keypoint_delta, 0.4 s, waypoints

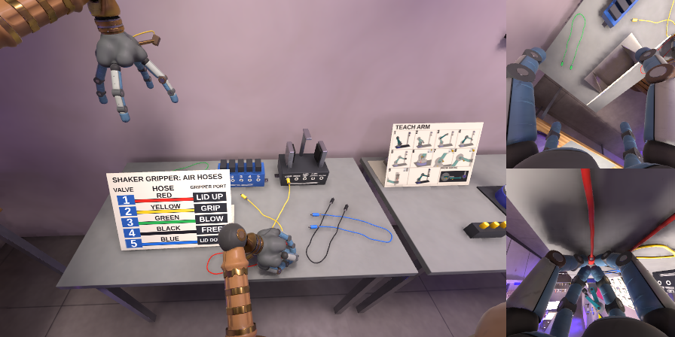R 138 758 337, 69 70 14, 34 -50 79, 12, tips 0 -19 178, 20 2 178, 0 13 179, -12 0 179. L -360 306 635, 0 100 0, 100 0 4, 195, tips 0 110 179, 110 0 179, 0 -110 179, -110 0 179. Base. Camera 783, 0 69 72, 100 0 0

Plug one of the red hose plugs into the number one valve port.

R500501500504495510496507491t500507497i488498494m500484492r516500492 L500500500500500500500500500 B500500500
